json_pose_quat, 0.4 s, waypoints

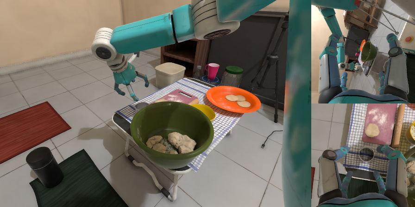R 585 -397 395, 8 -47 -88, -79 51 -34, 84, tips 0 -49 123, 48 0 123, 0 48 123, -49 0 123. L 330 90 552, -32 -93 -18, -85 36 -37, 126, tips 0 73 123, 73 0 123, 0 -73 123, -73 0 123. Head -46 34. Camera 145 -63 698, 58 -59 -56, -72 -70 0
{"right": {"position": [0.585, -0.397, 0.395], "rotation": [0.073, 0.436, -0.867, 0.233], "gripper": 0.084, "thumb": [0.000, -0.049, 0.123], "index": [0.048, 0.000, 0.123], "middle": [0.000, 0.048, 0.123], "ring": [-0.049, 0.000, 0.123]}, "left": {"position": [0.330, 0.090, 0.552], "rotation": [0.441, 0.319, -0.699, 0.465], "gripper": 0.126, "thumb": [0.000, 0.073, 0.123], "index": [0.073, 0.000, 0.123], "middle": [0.000, -0.073, 0.123], "ring": [-0.073, 0.000, 0.123]}, "head": [-0.799, 0.596]}

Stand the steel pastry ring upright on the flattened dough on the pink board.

{"right": {"position": [0.586, -0.409, 0.357], "rotation": [0.068, 0.507, -0.815, 0.272], "thumb": [0.000, -0.049, 0.124], "index": [0.049, 0.000, 0.123], "middle": [0.000, 0.049, 0.123]}, "left": {"position": [0.331, 0.090, 0.553]}, "head": [-0.801, 0.596]}
